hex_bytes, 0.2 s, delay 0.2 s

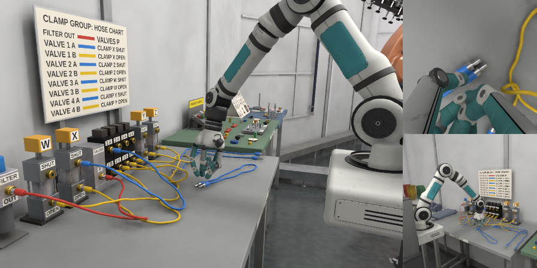R 12 350 970, -18 97 -16, -76 -3 65, 17, tips 0 -16 147, -20 6 93, 11 15 147, -8 12 147, 12 4 124. Base. Camera 393, 0 22 98, 100 -1 0

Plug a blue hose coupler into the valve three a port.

800800800800800800EC48008187F3800800800800800800800800800800800800800800800
